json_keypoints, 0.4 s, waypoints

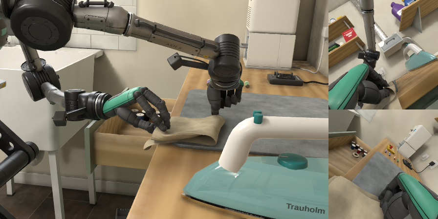R 617 116 193, 1 21 -98, 4 98 21, 0, tips 21 44 80, 17 49 125, 6 44 74, -10 40 67, -22 39 60. L 504 -16 204, 83 -20 -52, -50 12 -86, 0, tips 15 -38 125, 22 -50 126, 3 -50 127, -12 -47 121, -27 -49 110. Camera 607 -720 471, -13 94 -31, 99 15 3
{"right": {"points": [616.0, 90.9, 310.7, 616.6, 106.1, 191.2, 617.4, 125.7, 195.4], "thumb": [21.1, 44.1, 80.5], "index": [16.9, 49.4, 125.0], "middle": [6.1, 43.8, 74.2], "ring": [-10.0, 40.0, 66.5], "little": [-22.1, 38.8, 59.7]}, "left": {"points": [404.5, 7.9, 266.5, 499.4, -14.6, 195.8, 509.4, -17.0, 213.0], "thumb": [14.8, -37.8, 125.3], "index": [22.0, -50.3, 125.7], "middle": [3.0, -50.1, 126.9], "ring": [-12.4, -47.3, 121.2], "little": [-27.4, -48.9, 109.6]}}

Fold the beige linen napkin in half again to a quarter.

{"right": {"points": [616.4, 91.4, 310.0, 616.9, 106.5, 190.5, 617.8, 126.1, 194.7], "thumb": [21.1, 44.0, 80.5], "index": [16.1, 51.4, 124.7], "middle": [6.1, 43.8, 74.1], "ring": [-9.8, 39.8, 67.1], "little": [-22.1, 38.8, 59.6]}, "left": {"points": [406.3, 7.5, 269.1, 501.1, -15.0, 198.4, 511.2, -17.4, 215.5], "thumb": [16.3, -50.3, 120.3], "index": [20.5, -46.8, 123.7], "middle": [4.0, -49.1, 123.9], "ring": [-13.0, -52.8, 122.2], "little": [-28.9, -54.4, 110.1]}}
